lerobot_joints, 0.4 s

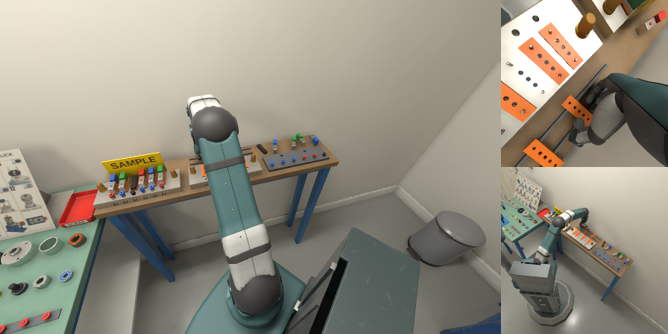R joints 32 37 78 58 -87, 537 -333 21, -27 -54 -80, 51 62 -59, 22, tips 17 21 107, 17 72 108, 6 44 74. Torso joints 544. Base. Head -53 44. Camera -10 107 600, 43 -57 -69, -80 -60 0
{"j1.pos": 31.7, "j2.pos": 37.3, "j3.pos": 78.1, "j4.pos": 58.2, "j5.pos": -87.0, "grip.pos": 23, "thumb_x.pos": 16.8, "thumb_y.pos": 21.0, "thumb_z.pos": 106.8, "index_x.pos": 16.6, "index_y.pos": 72.5, "index_z.pos": 107.7, "middle_x.pos": 6.3, "middle_y.pos": 43.7, "middle_z.pos": 73.9, "t1.pos": 543.8, "forward.pos": 0.0, "left.pos": 0.0, "turn_left.pos": 0.0, "pan.pos": -52.9, "tilt.pos": 44.0}

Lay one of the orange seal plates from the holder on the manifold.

{"j1.pos": 31.7, "j2.pos": 36.4, "j3.pos": 77.0, "j4.pos": 60.1, "j5.pos": -87.0, "grip.pos": 23, "thumb_x.pos": 16.2, "thumb_y.pos": 21.0, "thumb_z.pos": 107.2, "index_x.pos": 16.5, "index_y.pos": 72.8, "index_z.pos": 107.7, "middle_x.pos": 6.3, "middle_y.pos": 43.8, "middle_z.pos": 74.0, "t1.pos": 543.8, "forward.pos": 0.0, "left.pos": 0.0, "turn_left.pos": 0.0, "pan.pos": -52.9, "tilt.pos": 44.0}
